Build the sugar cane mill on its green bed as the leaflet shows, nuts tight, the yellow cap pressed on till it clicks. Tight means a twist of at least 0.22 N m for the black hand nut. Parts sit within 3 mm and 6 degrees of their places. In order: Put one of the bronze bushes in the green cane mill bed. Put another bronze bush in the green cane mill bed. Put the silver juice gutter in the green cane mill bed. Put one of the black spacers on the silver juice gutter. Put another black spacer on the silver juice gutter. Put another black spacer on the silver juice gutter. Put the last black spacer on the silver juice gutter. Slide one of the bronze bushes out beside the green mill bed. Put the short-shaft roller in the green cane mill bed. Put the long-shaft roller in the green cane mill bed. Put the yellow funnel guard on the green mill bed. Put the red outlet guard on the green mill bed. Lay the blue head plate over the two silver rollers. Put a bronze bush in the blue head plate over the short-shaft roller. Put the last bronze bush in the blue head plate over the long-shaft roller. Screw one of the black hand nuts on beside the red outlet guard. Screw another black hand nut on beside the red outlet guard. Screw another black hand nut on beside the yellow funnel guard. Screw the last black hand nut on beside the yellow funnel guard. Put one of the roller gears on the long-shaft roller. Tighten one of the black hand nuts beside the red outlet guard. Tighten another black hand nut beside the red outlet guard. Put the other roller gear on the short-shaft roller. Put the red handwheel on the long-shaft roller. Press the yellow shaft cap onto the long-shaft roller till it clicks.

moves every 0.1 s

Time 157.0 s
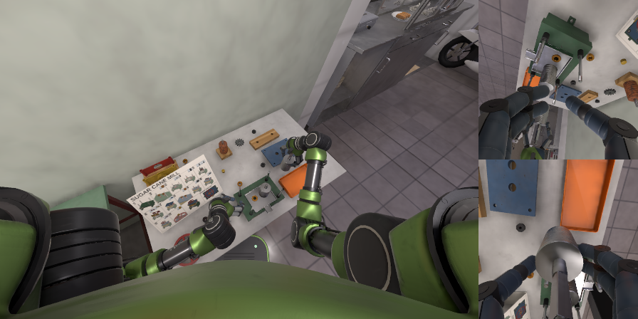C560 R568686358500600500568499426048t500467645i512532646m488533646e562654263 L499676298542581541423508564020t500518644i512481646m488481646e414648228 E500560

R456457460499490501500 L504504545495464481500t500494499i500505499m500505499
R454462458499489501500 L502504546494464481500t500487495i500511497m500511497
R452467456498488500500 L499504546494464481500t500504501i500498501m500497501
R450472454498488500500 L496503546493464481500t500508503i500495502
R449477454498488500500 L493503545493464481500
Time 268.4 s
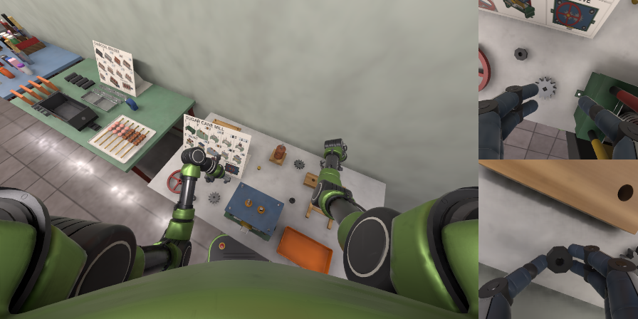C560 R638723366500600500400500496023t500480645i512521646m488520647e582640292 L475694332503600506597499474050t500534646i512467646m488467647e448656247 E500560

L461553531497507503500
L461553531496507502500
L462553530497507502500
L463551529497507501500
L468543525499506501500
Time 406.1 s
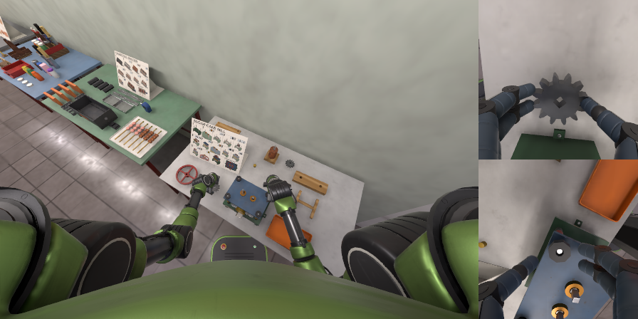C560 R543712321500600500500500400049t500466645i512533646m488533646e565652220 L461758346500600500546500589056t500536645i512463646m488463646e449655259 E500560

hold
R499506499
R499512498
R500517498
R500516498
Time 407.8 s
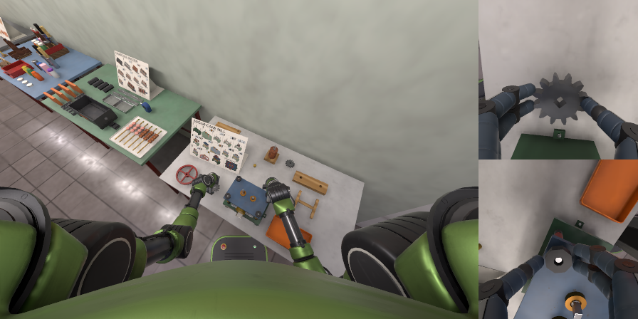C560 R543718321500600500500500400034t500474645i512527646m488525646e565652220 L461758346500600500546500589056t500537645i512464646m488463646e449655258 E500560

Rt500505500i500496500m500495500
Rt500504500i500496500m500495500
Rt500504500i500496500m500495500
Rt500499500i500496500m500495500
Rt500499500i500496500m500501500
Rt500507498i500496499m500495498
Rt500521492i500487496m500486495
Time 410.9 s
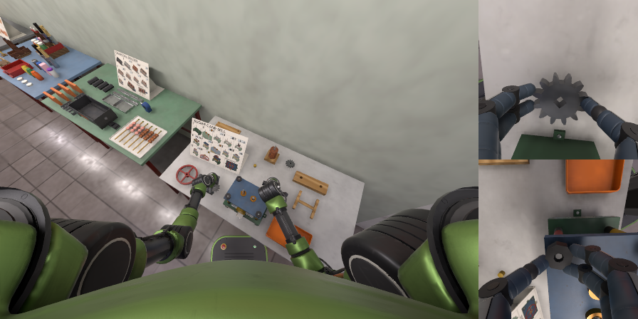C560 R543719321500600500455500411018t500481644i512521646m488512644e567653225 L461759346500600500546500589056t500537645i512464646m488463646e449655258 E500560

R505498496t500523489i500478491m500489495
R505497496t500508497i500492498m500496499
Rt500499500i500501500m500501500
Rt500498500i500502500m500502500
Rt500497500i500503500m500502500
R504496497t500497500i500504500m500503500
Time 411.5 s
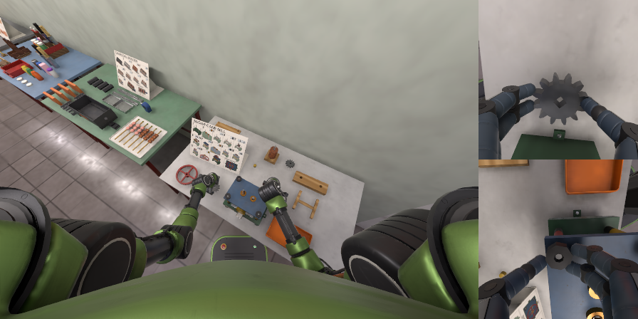C560 R543718321500600501454501411025t500477645i512524647m488516645e567653225 L461759346500600500546500589056t500537645i512464646m488463646e449655258 E500560

R503486497t500488500i500510500m500517500
R499475499499499500500t500486500i500508500m500520500
R486467508500495500500t500490501m500518500
R470466517500490500500t500497501m500507501
R457468526500486500500t500501501m500500501
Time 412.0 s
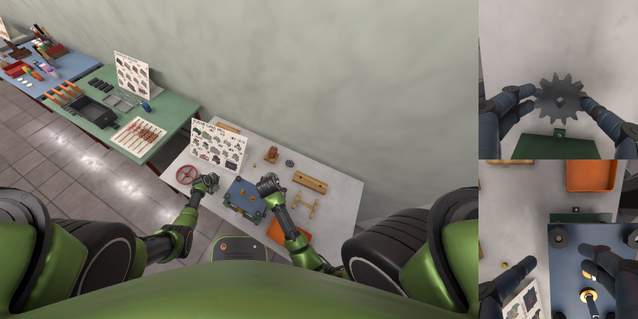C560 R537708324500600500459501409053t500464645i512533647m488536646e566654228 L461758346500600500546500589056t500537645i512464646m488463646e448655259 E500560

R450471529499484500500t500502500
R447475530499483500500
R447479530500482500500
R446488531500482501500
R447500530500482501500
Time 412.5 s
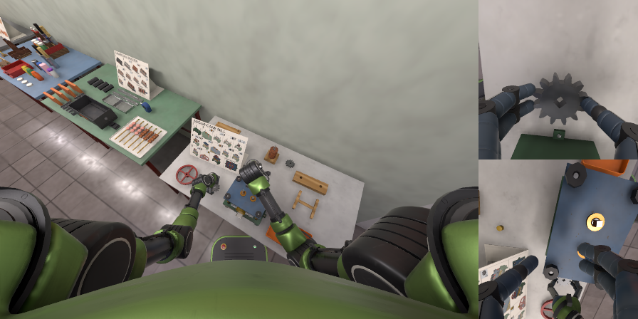C560 R516700336501600500482500402050t500466645i512533647m488533647e559656244 L461758346500600500546500589056t500537645i512464646m488463646e449655258 E500560

R451516528500484501500
R458529524500486500500
R471535516500490500500
R483532509
R493521503
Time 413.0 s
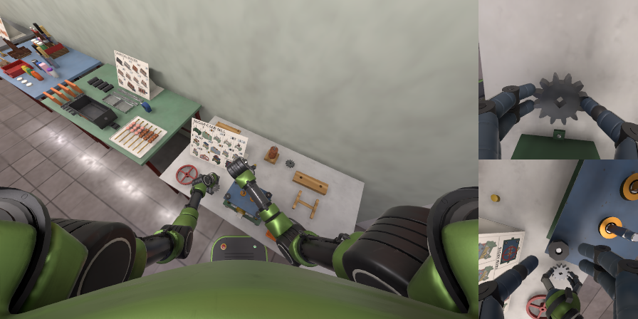C560 R503711344501600499498499400050t500466645i512533647m488533647e551655256 L461759346500600500546500589056t500537645i512464646m488463646e449655258 E500560

R498511500501499501500
R500503499
hold
hold
hold
R501505499
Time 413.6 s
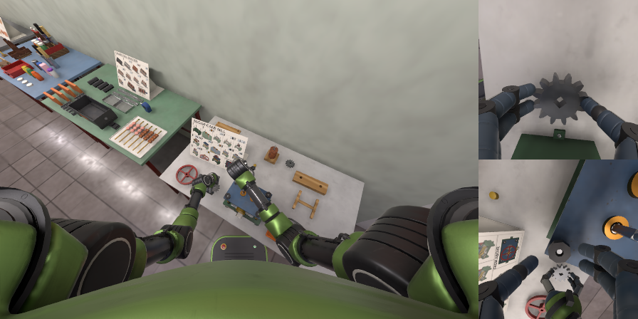C560 R502713345501600500499500400050t500466645i512533647m488533647e551655256 L461758346500600500546500589056t500537645i512464646m488463646e449655258 E500560

R501511498500499501500
R502516498500498501500
R501515498501498501500
R501511499
hold
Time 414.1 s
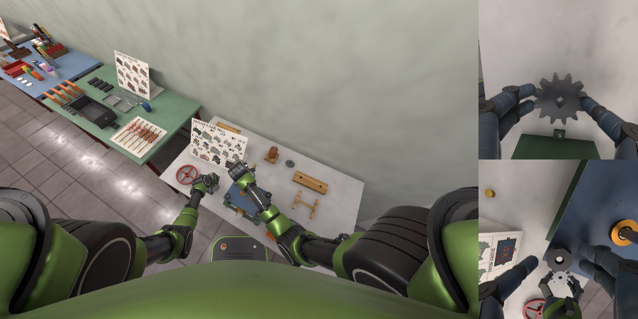C560 R502718345500600500501500400050t500466645i512533647m488533647e551655256 L461758346500600500546500589056t500537645i512464646m488463646e449655258 E500560

hold
hold
hold
Rt500504500i500496500m500496500
Rt500505500i500495500m500495500
Rt500505500i500495500m500495500
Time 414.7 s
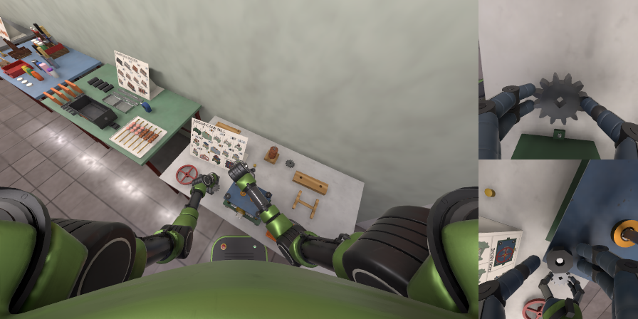C560 R502718345500600500501500400043t500469645i512530647m488530647e551655256 L461758346500600500546500589056t500537645i512464646m488463646e449655258 E500560

Rt500505500i500495500m500495500
Rt500505500i500495500m500495500
Rt500505500i500495500m500495500
Rt500505500i500495500m500495500
Rt500505500i500495500m500495500
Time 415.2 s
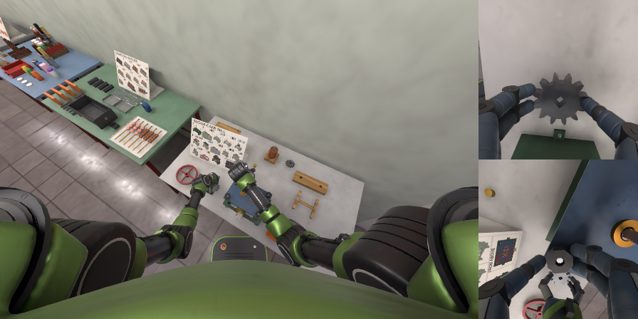C560 R502718345500600500501500400029t500476645i512523647m488523647e551655256 L461758346500600500546500589056t500537645i512464646m488463646e449655258 E500560

Rt500505500i500495500m500495500
Rt500505500i500499500m500495500
Rt500506498i500494498m500495498
Rt500519492i500484494m500486495
Rt500528485i500476490m500477490
Rt500523489i500481493m500482493
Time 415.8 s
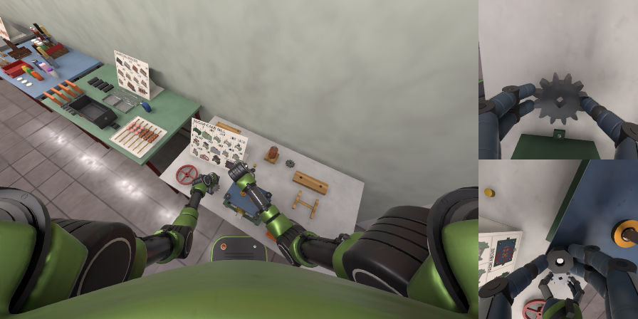C560 R502719345500600500501500400022t500481644i512521646m488520646e551655255 L461759346500600500546500589056t500537645i512464646m488463646e449655258 E500560

Ri500480493m500481493
hold
hold
hold
hold
Rt500523490m500480493
Rt500524489i500479492
Rm500479492
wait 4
R501498498500501500500
R501498498500511500500
R501498498500521500500
R501498498500530500500t500528486i500477490m500477490
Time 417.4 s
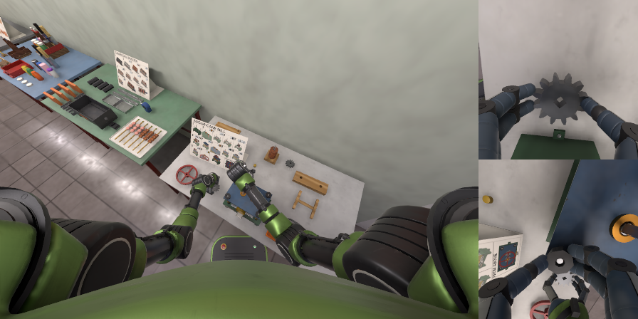C560 R502719344500600500492500400022t500481644i512520646m488520646e551655256 L461759346500600500546500589056t500537645i512464646m488463646e449655258 E500560

R501498498500533500500t500531484i500474489m500475489
R500499498501530500500t500531483m500474489
R500499498501525499500
R502499497500517499500m500475489
hold
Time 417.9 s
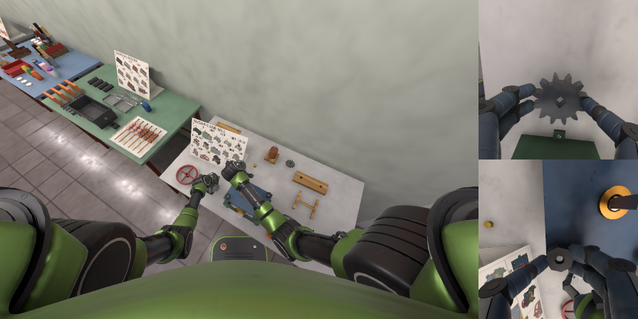C560 R502718345500600501458500409022t500480644i512521646m488519646e548654259 L461759346500600500546500589056t500537645i512464646m488463646e449655257 E500560

R503499497500505500500
hold
Ri500473488m500478490
hold
Rt500517493i500485495m500489496 L503491497500501501500
R504498497t500501500i500499500m500500501 L507478494500503501500
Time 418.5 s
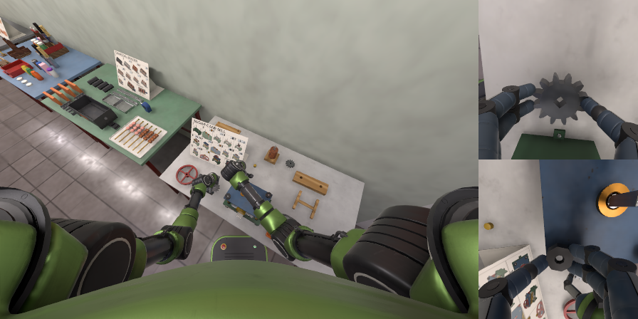C560 R502718344499600500456500410022t500480644i512521646m488518646e547654260 L462758345500600500547500588056t500537645i512464646m488463646e449655257 E500560

R504497497t500499500i500501500m500501500 L512461489500506500500
Rt500498500i500503500m500502500 L515446484500509500500
Rt500497499i500503499m500503499 L518437481500511500500
R502498498t500493500i500507500m500508500 L519432480500512500500
R502491499t500482500i500515500m500519500 L519431480500512500500
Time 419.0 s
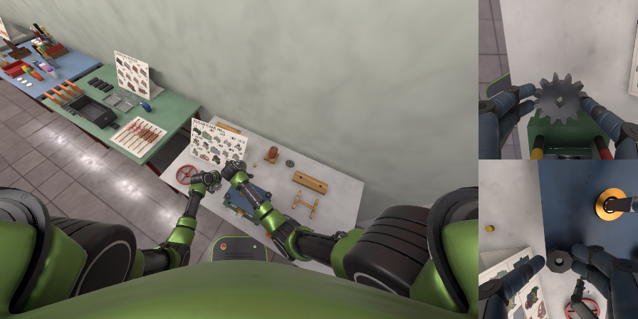C560 R503718345500600500454500411035t500473645i512527646m488525646e547654260 L467736340500600501558500581056t500537645i512464646m488463646e448656244 E500560

R501479500t500476500i500522500m500525500 L519430481500512500500
R511472505500502500500t500481500i500519500 L520431479499513500500
R529474512500504500500 L523433477499514500500
R547482519500506500500 L526435474499516499500
R559492524500507500500m500502500 L529437471499518499500
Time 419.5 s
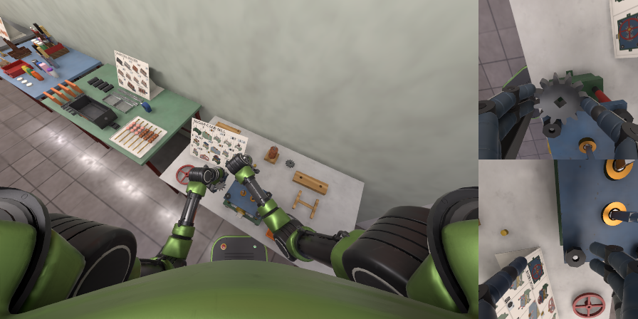C560 R510709348500600500451500413078t500451645i512547647m488547646e549654260 L475711332500600500571500570056t500537645i512464646m488463646e447655234 E500560

R563500526500507500500 L531438470499519500500
R565506528500508499500 L532440468499520500500
R564510527500508499500 L532440468499520500500
R564512528500508499500 L532440468499520499500
R563514527500508499500 L532440468499520499500
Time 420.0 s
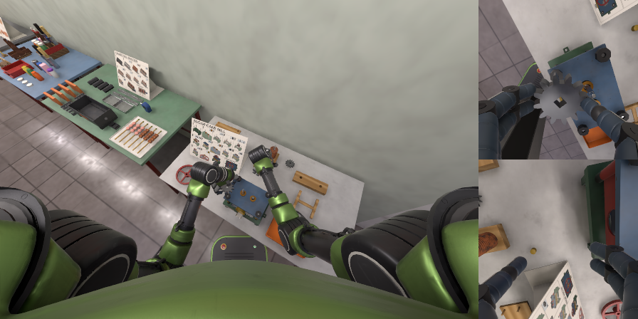C560 R538712361500600499441499419079t500451645i512548647m488548646e552654263 L489685319500600500588500547056t500537645i512464646m488463646e444655233 E500560

R563514527501507500500 L532441468499520500500
R563513527501508500500 L529446471499518500500
R564513527501508499500 L524455476499515500500
R564513527501508499500 L517468483499511500500
R564513527500508499500 L510482490
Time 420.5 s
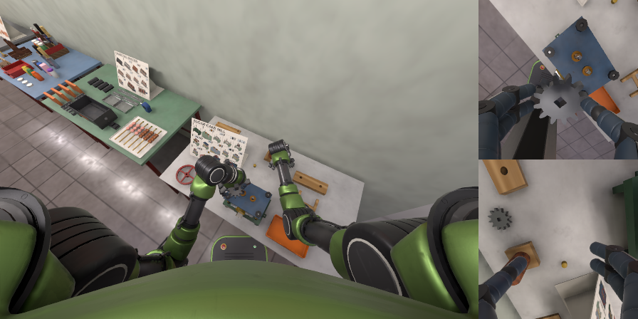C560 R563718372500600500433499426079t500451645i512548647m488548646e556652272 L498666309499600500596501527056t500537645i512464646m488463646e445656240 E500560

R563513527500508499500 L504492495
R562512527501508499500
R556511523501507499500
R546509519501505500500
R532506512500504500500
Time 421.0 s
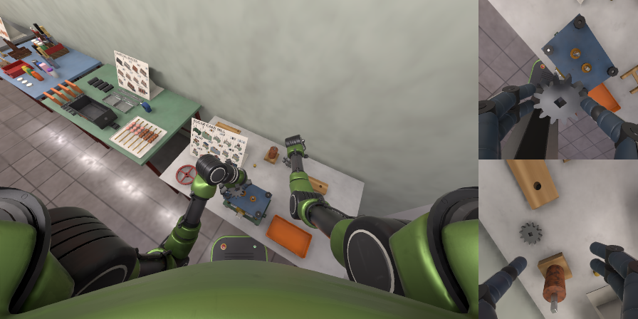C560 R586723382500600499426499433079t500451645i512548647m488548646e563646286 L499665308499600499597501525056t500537645i512464646m488463646e446656241 E500560

R517502506
hold
hold
hold
hold
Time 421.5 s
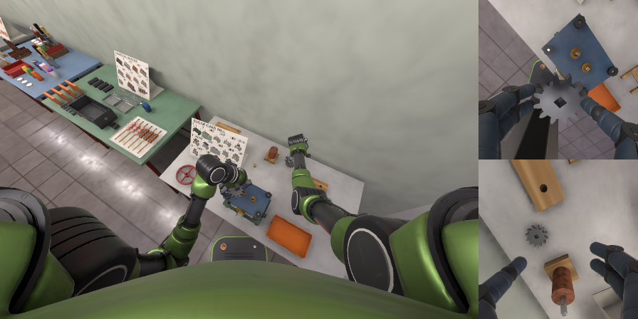C560 R589724383500600499425499434079t500451645i512548647m488548646e564645289 L499665308499600499597501525056t500537645i512464646m488463646e446656241 E500560

hold
hold
B504498500
R500499499 B514492499
B526485498
B534481497
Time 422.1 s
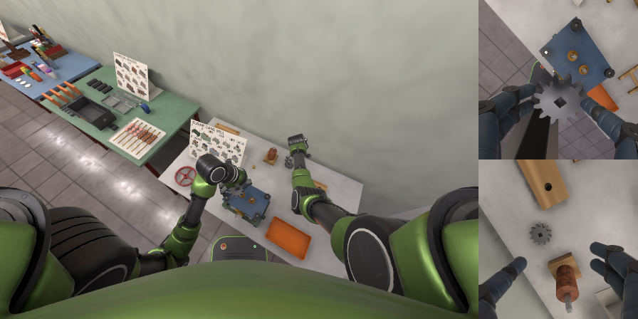C560 R590723385500600500425500434079t500451645i512548647m488548646e566644293 L500665310500600500597500525056t500537645i512464646m488463646e448656244 E500560

B533482497
B523487498
hold
hold
R494491489502500499500
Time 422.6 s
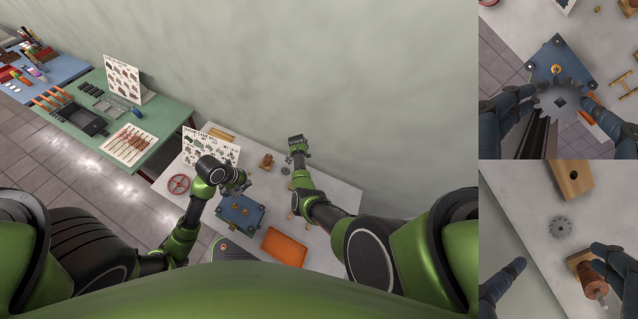C561 R587725381499600499425499434079t500451645i512548647m488548646e562645284 L498665306499600499597501525056t500537645i512464646m488463646e443656236 E500560

hold
hold
hold
hold
hold
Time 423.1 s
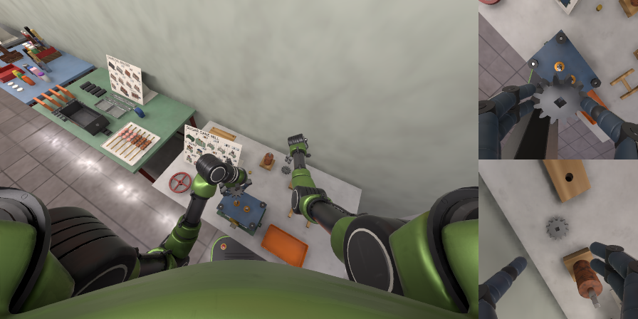C560 R589724384500600500425500434079t500451645i512548647m488548646e564644289 L499665308499600499597501525056t500537645i512464646m488463646e446656241 E500560

R499497496
hold
hold
hold
hold
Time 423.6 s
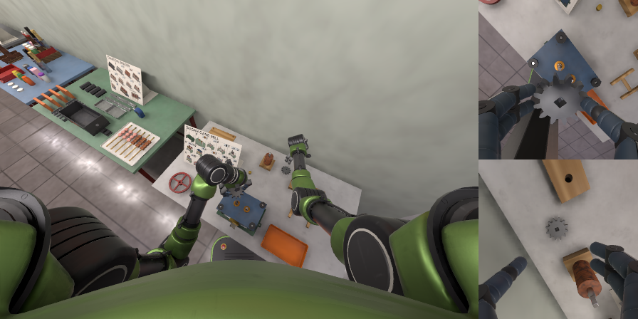C560 R589723384500600500425500434079t500451645i512548647m488548646e565645290 L499665308500600499597501525056t500537645i512464646m488463646e446656242 E500560

R500502501 L501500501
R500505500e500505501 L500504500e501505501
R500510498e500512500 L500510498e500512501
R499518497e500520500 L499519497e500520501
R499526498e500524502 L499526497e500525500
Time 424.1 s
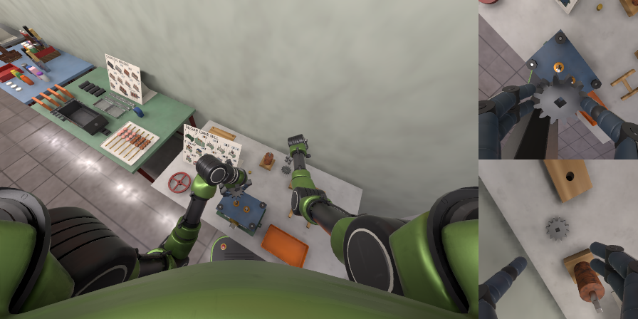C560 R589724383500600500425500434079t500451645i512548647m488548646e564645289 L499665308499600499597501525056t500537645i512464646m488463646e446656241 E500560

R499532499e501526504 L499532498e499528498
R500533500e501526504 L499532499e499528499
R500530500e500527503 L500530500e500528500
R500528499e500527501 L500528499e500528501
R500526498e500528501 L500527498e501528501
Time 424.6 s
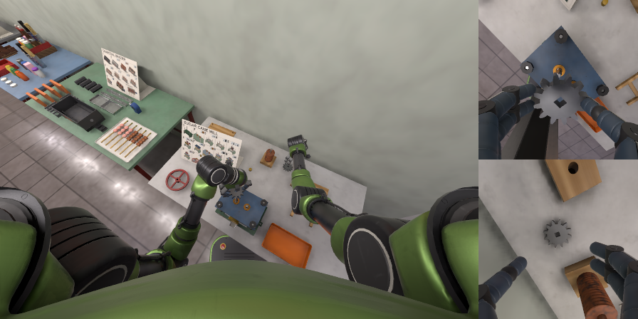C560 R589726383500600500425500434079t500451645i512548647m488548646e564644290 L499667308499600499597501525056t500537645i512464646m488463646e445656240 E500560

R499526498e500528501 L499526498e501528502
R499527498e500527501 L499526498e501528502
R499527499e500527502 L499526499e501528502
R500526499e500527501 L500526499e501528502
R500525500e500527501 L500525499e501528502
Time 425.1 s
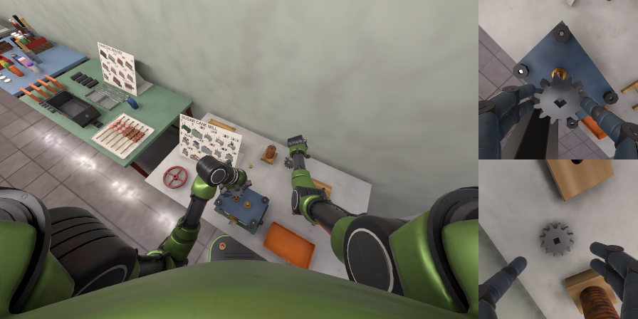C560 R589726383500600500425500434079t500451645i512548647m488548646e564646290 L499667308499600499597501525056t500537645i512464646m488463646e445657240 E500560

R500524499e500528500 L500524499e502528503
R500520499e500528499 L499519499e503528505
R500513499e500520499 L499512499e503520504
hold
hold
